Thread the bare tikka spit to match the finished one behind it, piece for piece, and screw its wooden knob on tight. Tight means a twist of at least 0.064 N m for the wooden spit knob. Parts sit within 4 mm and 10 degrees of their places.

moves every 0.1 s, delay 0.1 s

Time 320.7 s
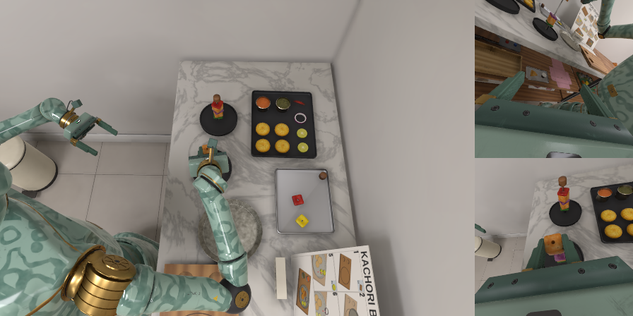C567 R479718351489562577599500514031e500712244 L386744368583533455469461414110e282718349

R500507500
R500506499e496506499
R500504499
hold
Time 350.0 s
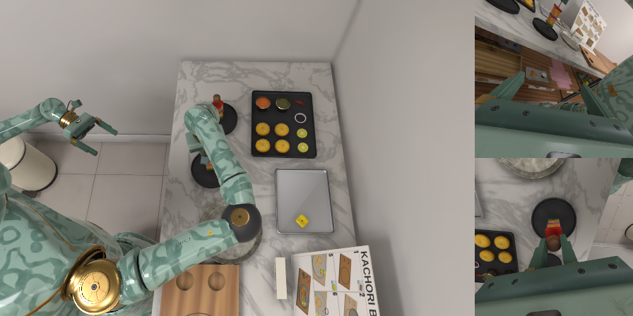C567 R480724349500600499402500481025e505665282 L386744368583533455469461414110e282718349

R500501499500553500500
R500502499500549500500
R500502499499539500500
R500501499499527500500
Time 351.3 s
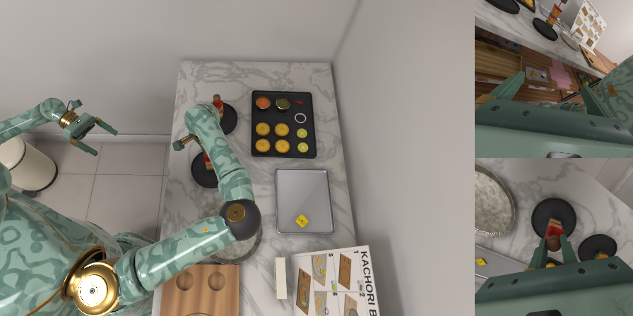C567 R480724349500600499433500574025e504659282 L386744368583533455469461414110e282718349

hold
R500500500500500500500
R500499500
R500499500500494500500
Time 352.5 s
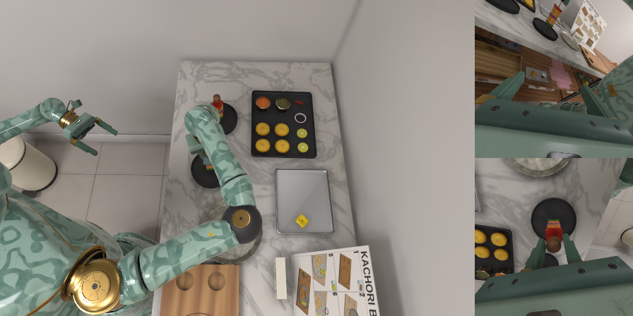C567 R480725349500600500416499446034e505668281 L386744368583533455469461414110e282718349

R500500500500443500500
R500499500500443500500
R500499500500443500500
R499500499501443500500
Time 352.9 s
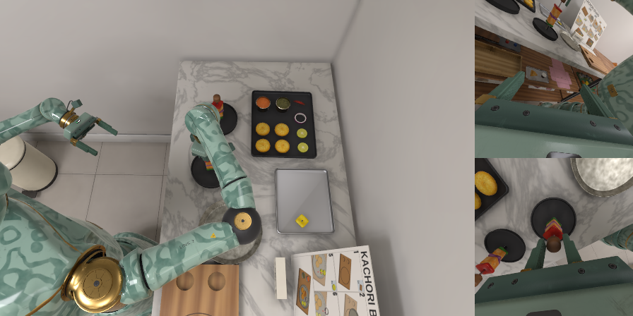C567 R480724349500600499474499404034e505672281 L386744368583533455469461414110e282718349

R499500499501443500500
R500500499500443500500
R500500500500443500500
R500500500500443500500
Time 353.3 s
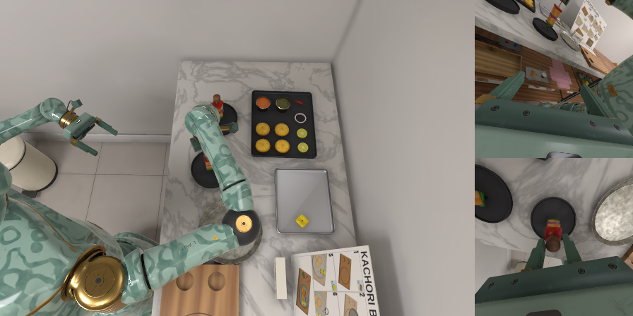C567 R480725349499600499562500422034e504679282 L386744368583533455469461414110e282718349

R500499500500443500500
R500499500500443500500
R499500499500443500500
R499500499500448500500
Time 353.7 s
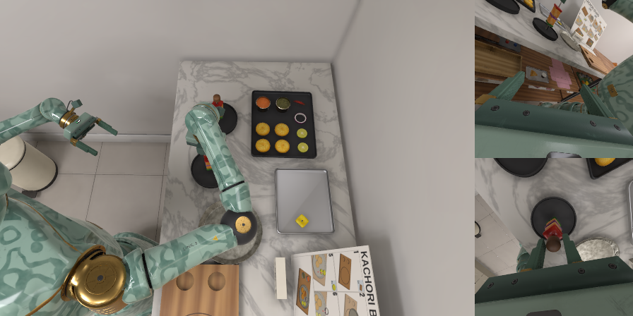C567 R480724349500600499599500484034e503683282 L386744368583533455469461414110e282718349

R500500500500469501500
R500500500500489500500
hold
R500499499501500500488
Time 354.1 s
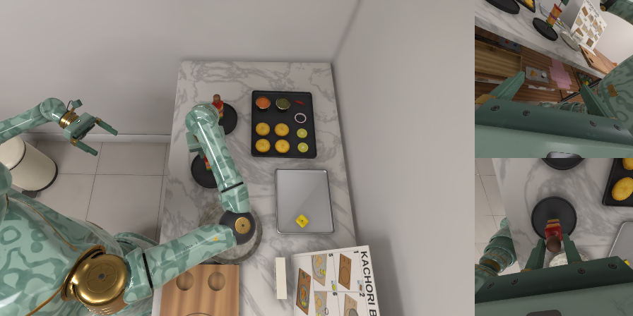C567 R480725349500600499597500522034e502686283 L386744368583533455469461414110e282718349

hold
hold
hold
R500499500500505500500
R500499500500525500500
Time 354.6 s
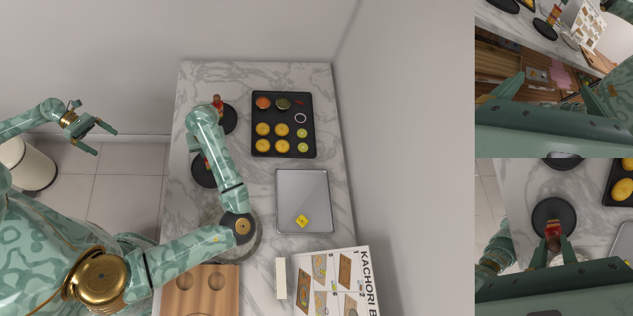C567 R480725349499600500597501523025e503687283 L386744368583533455469461414110e282718349

R500499500500544500500
R500499500499553500500
R500499500499554500500
R500499499500554500500
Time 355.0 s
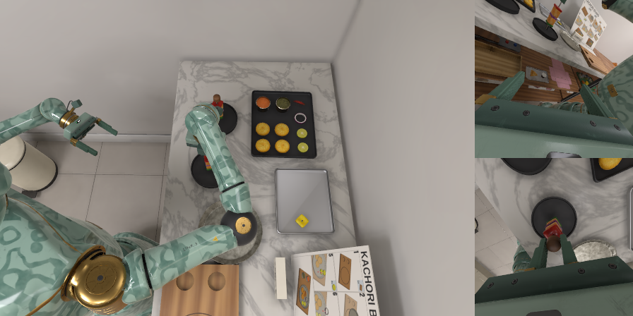C567 R480725349499600499595501470025e504682282 L386744368583533455469461414110e282718349

R500499499500554499500
R500499499500555499500
R500499499500555500500
R501499499499554500500
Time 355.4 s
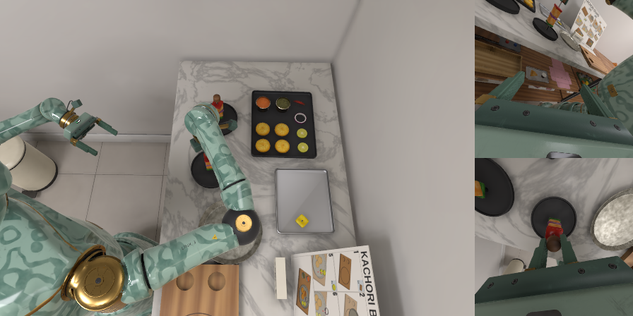C567 R480725349500600500536500407025e505675281 L386744368583533455469461414110e282718349

R501499499499554500500
R501499499500554499500
R501499499500554499500
R501499499499554500500
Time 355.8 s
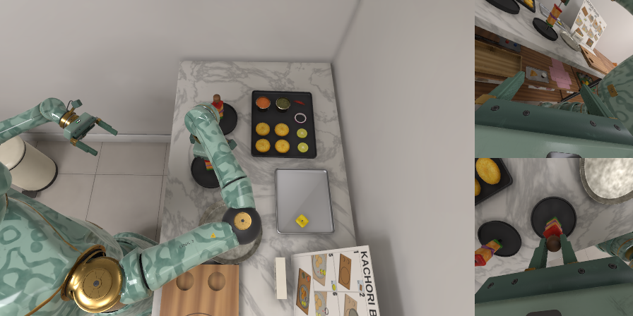C567 R480725349500600500468500405025e505672281 L386744368583533455469461414110e282718349

R501499498499555500500
R500499498500555500500
R500499498500554500500
R500499498499554500500
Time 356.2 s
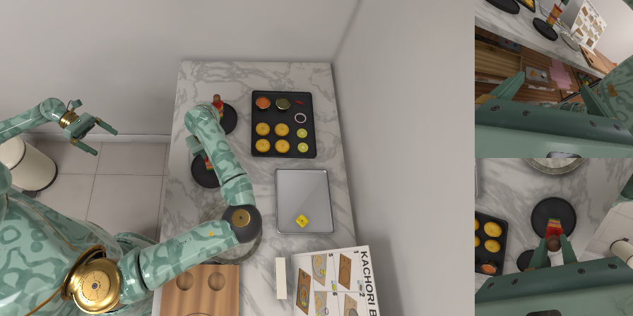C567 R480725349500600500406500467025e505665281 L386744368583533455469461414110e282718349

R500499498499554500500
R500499498499554500500
R500499498499552500500
R500499498499542500500
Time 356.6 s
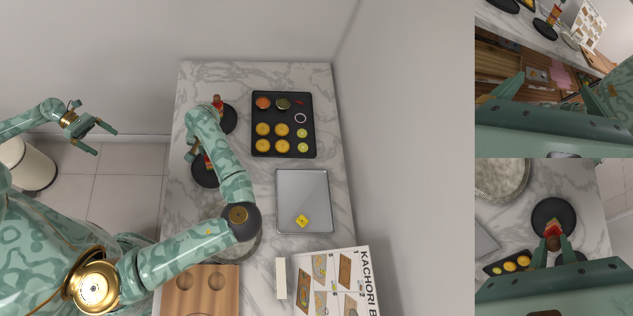C567 R480725349500600500410500544025e504660282 L386744368583533455469461414110e282718349

R500499498500530500509
R500499498500516500500
hold
hold
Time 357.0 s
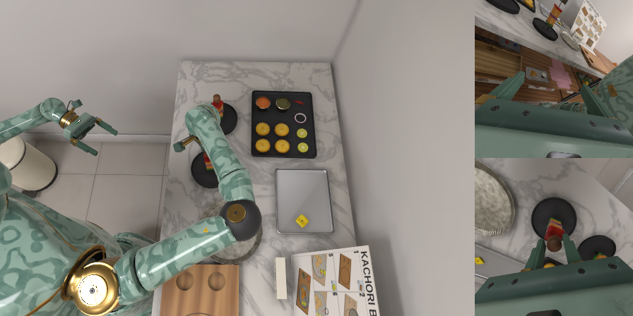C567 R480724349499600500432500573034e504659281 L386744368583533455469461414110e282718349

hold
hold
R499500500500496500500
R499500500500477500500
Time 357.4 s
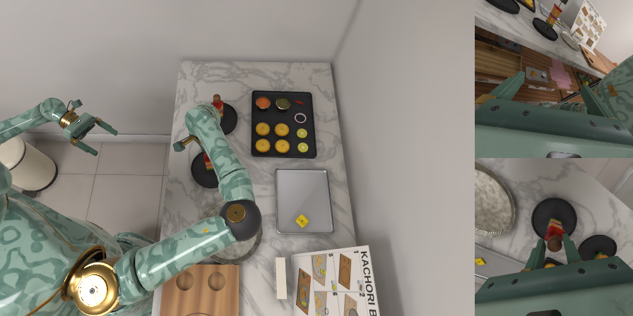C567 R480724349499600500432500573034e504659281 L386744368583533455469461414110e282718349

R500499500500457500500
R500499499500447500500
R500500499500445500500
R500500500501444500500
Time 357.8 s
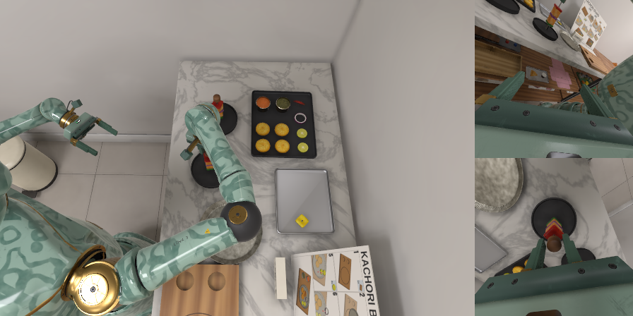C567 R480724349500600499405500530034e504662281 L386744368583533455469461414110e282718349

R500500500501444500500
R500500499500445500500
R500499499500445500500
R500499500501445500500
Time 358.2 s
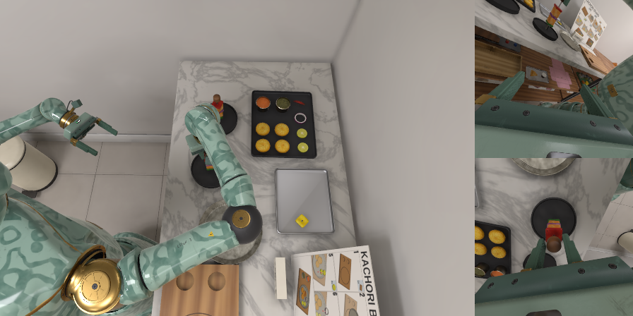C567 R480725349499600500413499451034e505668281 L386744368583533455469461414110e282718349

R500500500501444500500
R499500500501444500500
R499500500500444500500
R500500499500445499500
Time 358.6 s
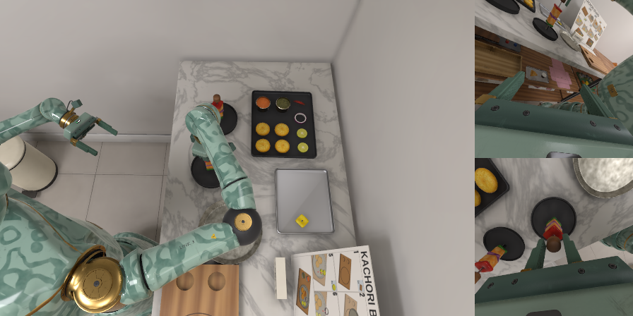C567 R480724349499600500476500403034e505673281 L386744368583533455469461414110e282718349

R500499499501445500500
R500499500501445500500
R500500500501444500500
R499500500500444500500
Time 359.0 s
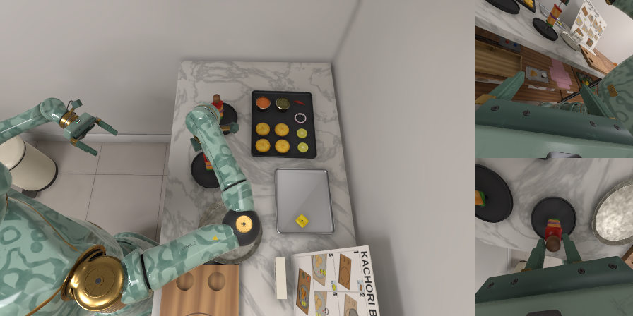C567 R480724349499600500554501416034e505678281 L386744368583533455469461414110e282718349

R499500499500448500500
R500500499500467500500
hold
hold
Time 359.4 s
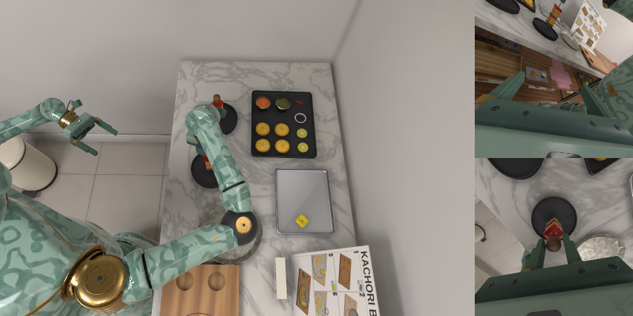C567 R480725349499600499595501469034e504682282 L386744368583533455469461414110e282718349

R499499500500500500488
hold
hold
hold
